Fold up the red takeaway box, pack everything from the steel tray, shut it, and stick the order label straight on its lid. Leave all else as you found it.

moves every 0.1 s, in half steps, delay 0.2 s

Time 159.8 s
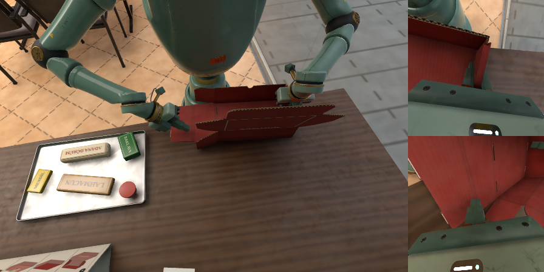C560 R477665352567575502574433502000e379603383 L568667377500594535600500502009e609613417

R496502473
R495500469
R495500467
R499500464
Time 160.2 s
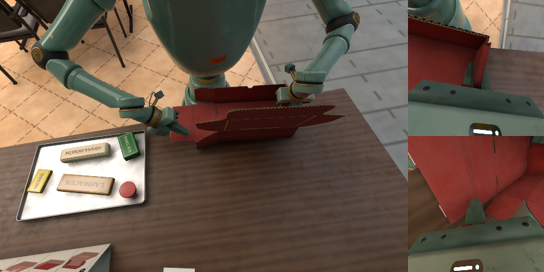C560 R475666347567575502575433502000e380603381 L568667377500593535600500502009e609613417

R504500462
R508500461
R510500461500500500500
R512500459
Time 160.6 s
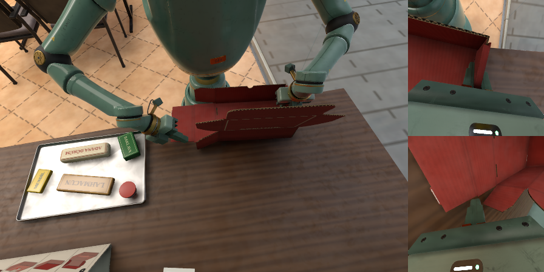C560 R476666340567575502574433502000e382604378 L568667377500594535600500502009e609613417

R512502459
R512504461
R513504468500500500500
R517502480
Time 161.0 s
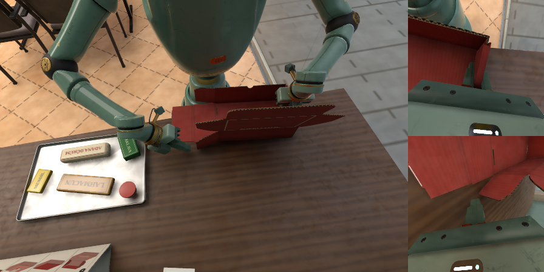C560 R479666330567574502574433502000e388608373 L568667377500594535600500502009e609613417

R524502489
R535504497
R544504503
R546504505
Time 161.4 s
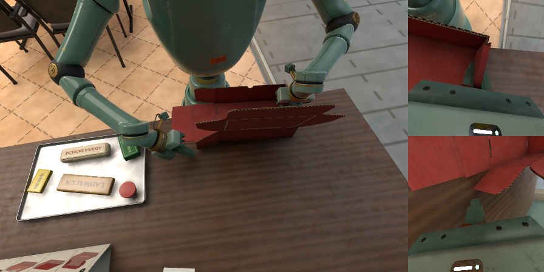C560 R484667328567574503574433502000e393611371 L568667377500594535600500502009e609613417

R542502506
R527502510
R508500511500500502500
R494500523
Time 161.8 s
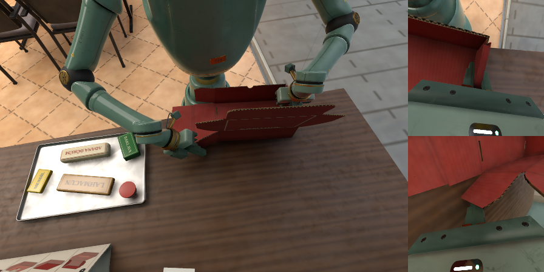C560 R492667329567574502574433502000e398615369 L568667377500594535600500502009e609613417

R487500534499500504500
R484500542499500504500
R486500542499500504500
R490502541501500508500
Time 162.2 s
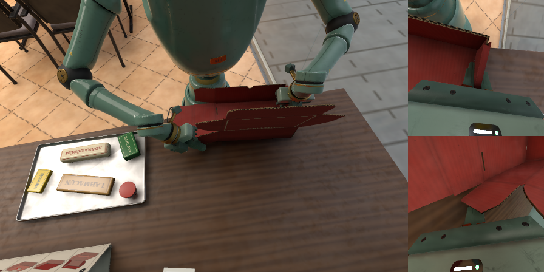C560 R490667336565576502576435502000e394613372 L568667377500594535600500502009e609613417

R494502540502500514500
R501500536501498518500
R507498533499498520500
R513498532499500522500
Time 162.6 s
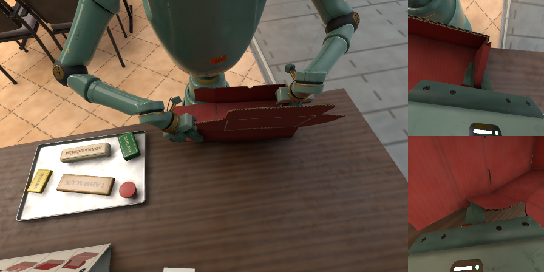C560 R488668344557582502582443502000e392613373 L568667377500594535600500502009e609613417

R516498531501500522500
R519498525501500522500
R523500524501500520500
R527498522499500518500
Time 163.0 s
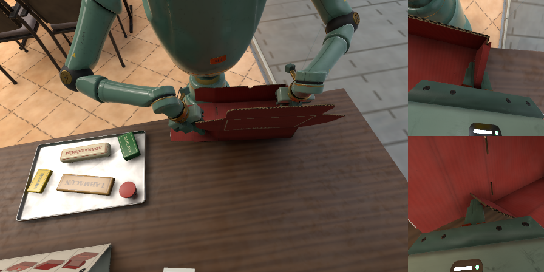C560 R491667351543590502590457502000e398616370 L568667377500594535600500502009e609613417

R529498521499500518500
R532498517499500518500
R532500513497500518500
R533500507496500516500
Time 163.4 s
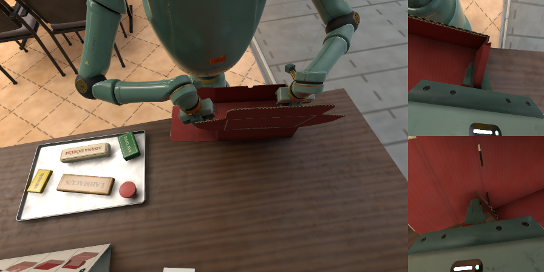C560 R497667355530595501595470502000e410621366 L568667377500593535600500502009e609613417

R536500503494500513500
R535500499492502513500
R535500497490502513500
R536500491490502511500
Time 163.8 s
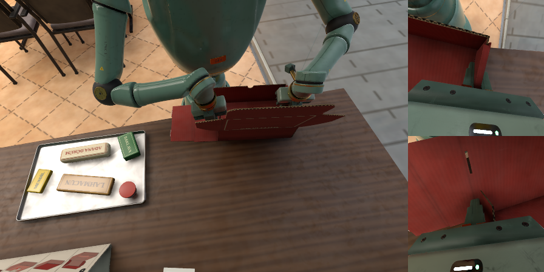C560 R504667356519598496598481503000e422623363 L568667377500594535600499502009e609613417

R534500487491502509500
R528500486493500507500
R524500485495500507500
R518500487497500506500
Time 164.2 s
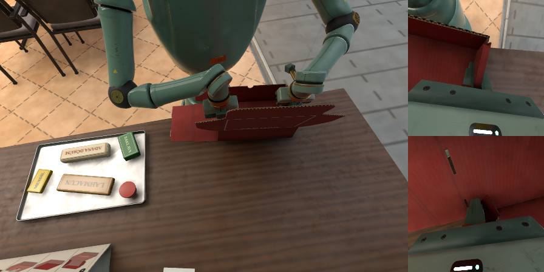C560 R511667354512599489599488503000e433624361 L568667377500594535600499502009e609613417

R514500490497500504500
R507500493
hold
hold
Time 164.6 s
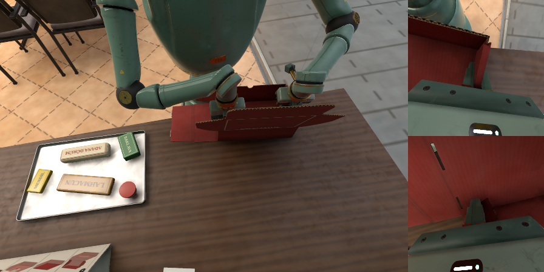C560 R514667352509599487600492503000e438624359 L568667377500593535600500502009e609613417

hold
hold
hold
hold
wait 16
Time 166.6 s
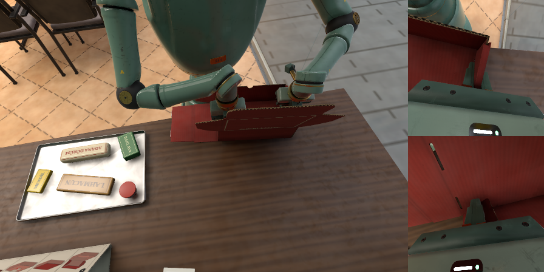C560 R514667352509599487600491503000e438624359 L568667377499593535600500502009e609613417

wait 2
R500500498 L501510506
R501500496 L502510502 B498500500
R503500492 L504510499 B496500500
R504500488 L505510497 B495500500
R504500484 L505512495 B494500500
R507500483 L505510491 B492500500
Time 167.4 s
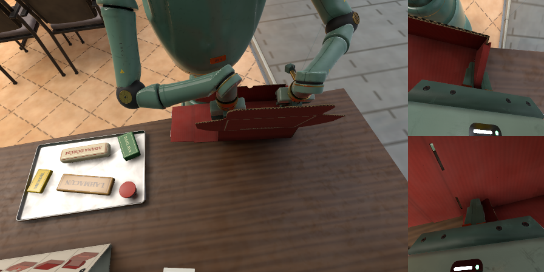C560 R514667352509599487600491503000e438623360 L568667377499593536600500502009e608613418

R507500481 L508510487 B490500500
R507500479 L508510485 B489500500
R508500475 L509512481 B488500500
R508498471 L509510479 B486500500
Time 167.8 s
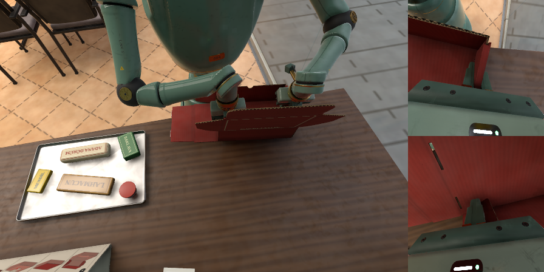C560 R514667352509599487600491503000e438623363 L568667377499593536600500502009e606613419

R508500471 L509510477 B485500500
R509500469 L509510477 B485500500
R511500469 L512512475e481504477 B484500500
R511500467 L512512475 B484500500
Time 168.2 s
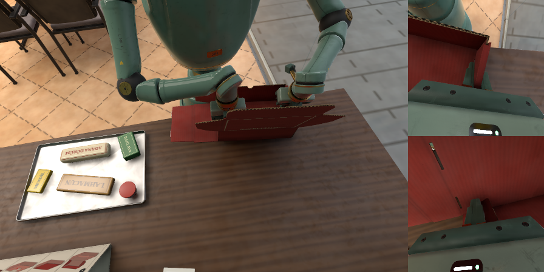C560 R514667352509599487600492503000e438621367 L568667377499593536600500502009e602612421

R511500469 L512510475 B484500500
R511498467 L512512475 B483500500
R511500467 L512510475 B483500500
R509500469 L509510477 B484500500
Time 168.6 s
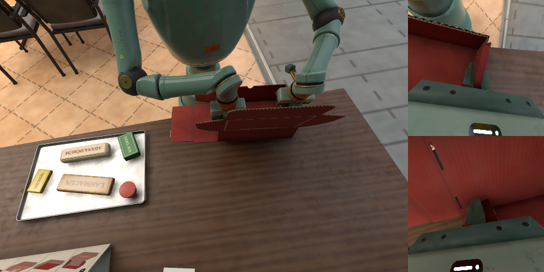C560 R514667352509599487600492503000e439620372 L568667377499593536600500502009e597612423

R508500471 L509510479 B485500500
R508500471 L509512481 B486500500
R508500473 L509512483 B487500500
R507500477 L508510485 B488500500
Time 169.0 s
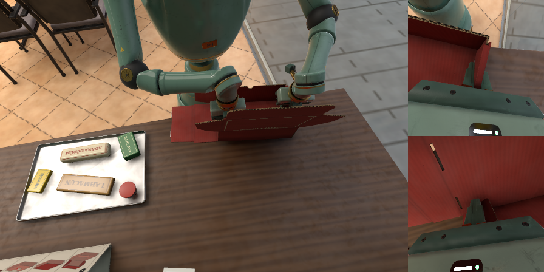C560 R514667352509599487600492503000e440618377 L568667377499593536600500502009e592611425

R507500479 L508512487 B489500500
R507500481 L508510489e476502482 B490500500
R506500485 L505510493 B492500500
R504500488 L505510497 B494500500
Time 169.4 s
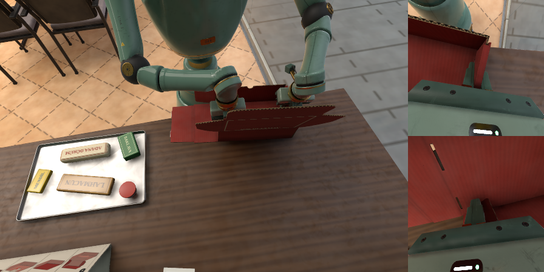C560 R514667352509599487600492503000e441616380 L568667377499593536600500502009e588611427

R503500490 L504512501 B495500500
R503500492 L504510503
hold
L501512508
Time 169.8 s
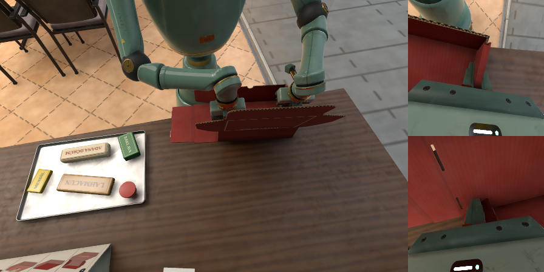C560 R514667352509599487600491503000e441616382 L568667377499593536600500502009e586610427

hold
hold
R495500503502500498500
R491500509503500496500
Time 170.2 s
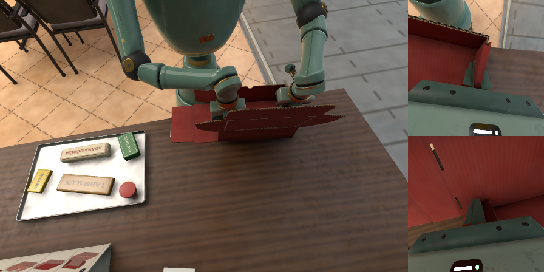C560 R514667352509599487600491503000e441616382 L568667377499593536600500502009e586610427

R484500514503500494500
R475500517505500493500
R467502515509498491500
R460502512512498490500
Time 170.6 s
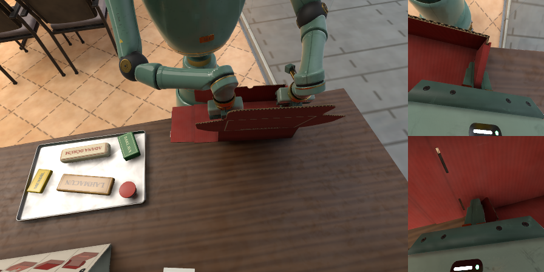C560 R511667354512599489599488503000e435617382 L568667377499593535600500502009e586610427

R459502506512498488500
R460502500510498485500
R460500496508498485500
R460498496508498487500
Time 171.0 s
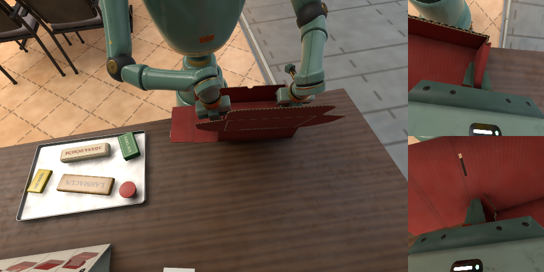C560 R504667356519598496598481503000e426618384 L568667377499594535600500502009e586610427

R457496502505500491500
R456496508501500494500
R461496514
R468498522498500498500
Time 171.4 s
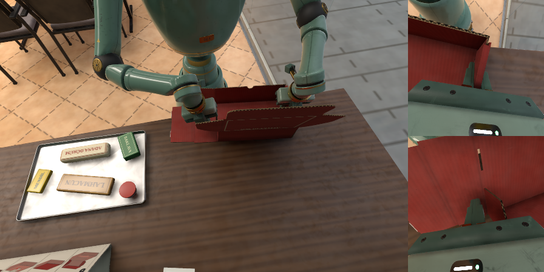C560 R494667356529596501596471503000e411618387 L568667377499594535600500502009e586611427

R472498528498502500500
R471498532498502502500
R472498536496502501500
R474500541496502501500
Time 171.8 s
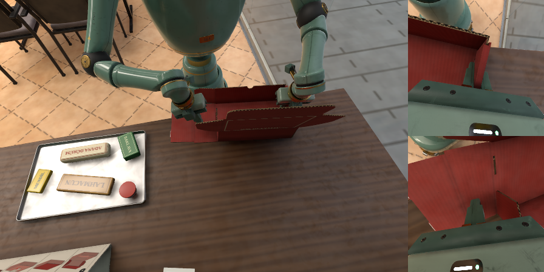C560 R486666361531595499595469503000e403617391 L568667377499594535600500502009e586611427

R475500543496500501500
R480500541496500501500
R482500540496502501500
R484500540496502501500
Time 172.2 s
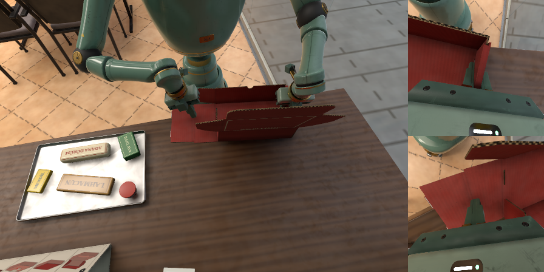C560 R481665370530595495595470503000e395617396 L568667377500594535600500502009e586611427

R484500540493502503500
R484500538491502503500
R484500538492502501500
R486500540494502501500
